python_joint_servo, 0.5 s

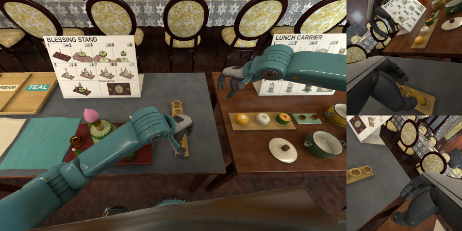R joints 85 64 -94 111 -126 51 -133, 506 -275 183, 0 0 -100, 97 22 0, 40, tips 15 19 124, 21 74 126, 4 74 125. L joints 37 10 -62 114 23 -81 34, 351 -81 128, -10 -10 -99, -74 67 0, 41, tips 15 -19 124, 21 -75 125, 4 -75 125. Torso joints 364. Base. Head -8 55. Camera 121 -10 609, 57 -8 -82, -14 -99 0
right.servo_j([1.483, 1.115, -1.648, 1.946, -2.196, 0.892, -2.314])
right.gripper.move(0.040)
right.move_thumb(0.015, 0.019, 0.124)
right.move_index(0.021, 0.074, 0.126)
right.move_middle(0.004, 0.074, 0.125)
left.servo_j([0.644, 0.173, -1.089, 1.991, 0.398, -1.422, 0.599])
left.gripper.move(0.041)
left.move_thumb(0.015, -0.019, 0.124)
left.move_index(0.021, -0.075, 0.125)
left.move_middle(0.004, -0.075, 0.125)
torso.move(0.364)
base.move(0.000, 0.000, 0.000)
head.move(-0.139, 0.961)

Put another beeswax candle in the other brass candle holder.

right.servo_j([1.482, 1.115, -1.648, 1.946, -2.198, 0.892, -2.313])
right.move_thumb(0.015, 0.020, 0.124)
right.move_middle(0.004, 0.073, 0.125)
left.servo_j([0.563, 0.216, -1.150, 1.886, 0.325, -1.237, 0.585])
